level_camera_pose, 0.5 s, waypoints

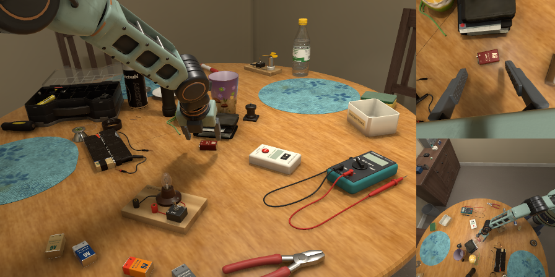R -40 443 868, 8 85 52, 99 0 -15, 67. Camera 1244, -3 46 89, 100 6 0
R490611467508585552599500485067

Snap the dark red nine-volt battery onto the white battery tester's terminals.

R493621474508585553599500485056
